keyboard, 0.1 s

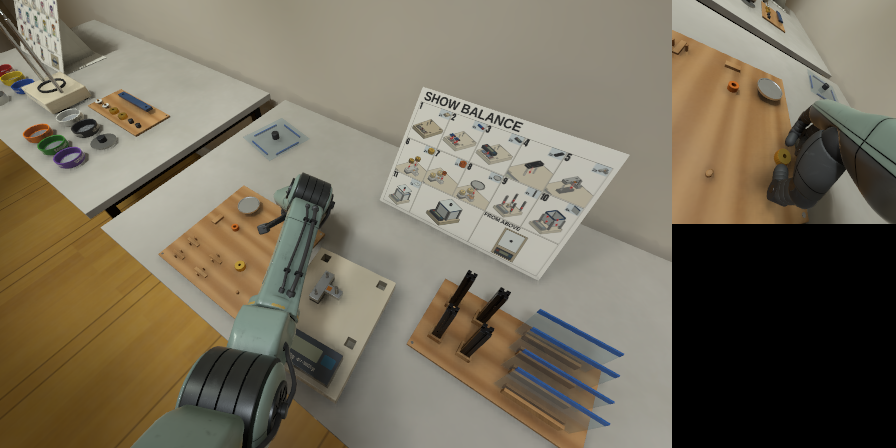R -129 660 500, 0 100 0, -42 0 91, 20, tips 22 29 129, 23 84 130, 8 52 90, -13 48 80. Base. Camera 661, -2 79 61, 100 3 0

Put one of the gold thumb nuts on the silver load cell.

> f1
